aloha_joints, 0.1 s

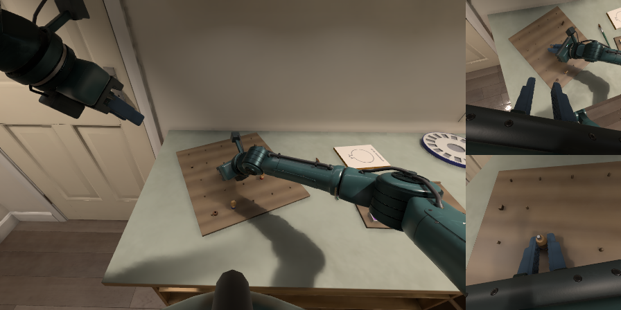R joints 65 15 -88 68 47 -35 30, 624 28 30, 56 43 -71, 61 -79 0, 14. L joints 81 56 -48 125 85 -93 35, 436 184 355, 49 -28 -82, -49 -87 0, 27. Torso joints 408. Base. Head 0 41. Camera 113 0 544, 75 0 -66, 0 -100 0
[1.418, 0.983, -0.844, 2.179, 1.481, -1.621, 0.614, 0.24, 1.130, 0.256, -1.536, 1.179, 0.828, -0.614, 0.527, 0.13, 0.408, 0.000, 0.000, 0.000, -0.002, 0.720]

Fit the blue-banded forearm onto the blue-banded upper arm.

[1.413, 0.981, -0.848, 2.182, 1.480, -1.620, 0.610, 0.24, 1.136, 0.259, -1.534, 1.186, 0.833, -0.621, 0.526, 0.00, 0.408, 0.000, 0.000, 0.000, -0.001, 0.720]
